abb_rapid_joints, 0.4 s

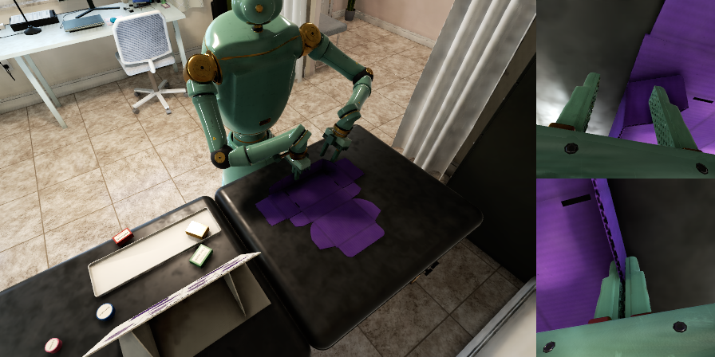R joints 54 13 -60 101 94 -138 29, 452 -38 704, 1 0 -100, -100 0 -1, 2. L joints 58 47 -65 114 94 -87 -6, 446 134 712, 0 -37 -93, 100 1 -1, 50. Torso joints 198. Base. Camera 1068 -556 1578, -57 35 -74, 54 84 -2
T_ROB_R: MoveAbsJ [54.4,12.9,-60.1,101.0,94.0,-138.1,29.1], vmax, fine, tool0;
T_ROB_R: g_MoveTo 2.4;
T_ROB_L: MoveAbsJ [58.4,46.6,-65.4,114.2,94.3,-86.5,-5.7], vmax, fine, tool0;
T_ROB_L: g_MoveTo 50.0;
Set_torso [197.9];
Set_base [0.0,0.0,0.0];

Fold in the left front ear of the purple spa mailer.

T_ROB_R: MoveAbsJ [53.7,12.9,-59.7,100.7,93.2,-137.3,27.9], vmax, fine, tool0;
T_ROB_R: g_MoveTo 0.0;
T_ROB_L: MoveAbsJ [61.4,35.9,-68.5,109.6,91.0,-89.0,1.4], vmax, fine, tool0;
T_ROB_L: g_MoveTo 50.2;
